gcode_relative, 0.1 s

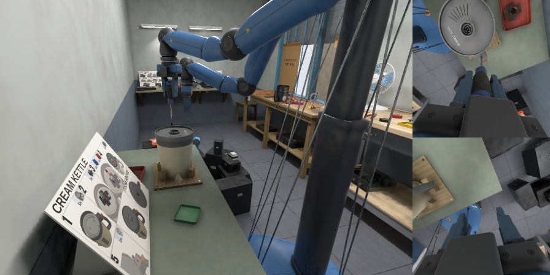R 454 -419 246, 0 0 -100, -14 -99 0, 57. L 531 -230 355, 0 0 -100, 88 -47 0, 33. Base. Camera 480 739 507, -10 -93 -35, -99 11 1

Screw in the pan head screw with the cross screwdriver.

T2 G91 G1 X-1.4 Y-0.1 Z0.0 A0.0 B-0.3 C-9.2 S0.3
